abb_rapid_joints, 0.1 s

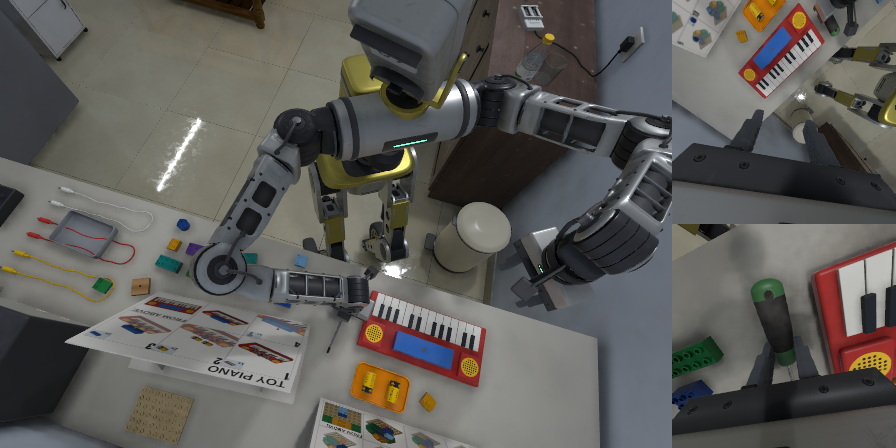R joints 88 44 -120 116 73 -63 117, 352 -174 14, 0 0 -100, 64 77 0, 27. L joints 118 23 -90 84 -65 103 -26, 437 77 377, 0 0 -100, -100 0 0, 56. Torso joints 405. Base. Camera 478 -294 937, -37 16 -92, 27 96 6
T_ROB_R: MoveAbsJ [87.5,44.1,-119.9,116.2,73.1,-62.8,116.7], vmax, fine, tool0;
T_ROB_R: g_MoveTo 26.7;
T_ROB_L: MoveAbsJ [118.3,23.1,-90.2,84.2,-64.7,102.9,-26.0], vmax, fine, tool0;
T_ROB_L: g_MoveTo 56.0;
Set_torso [405.1];
Set_base [0.0,0.0,0.0];

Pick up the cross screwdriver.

T_ROB_R: MoveAbsJ [88.4,44.6,-119.4,117.1,73.9,-63.7,116.6], vmax, fine, tool0;
T_ROB_R: g_MoveTo 0.0;
Set_base [-0.3,0.0,0.0];
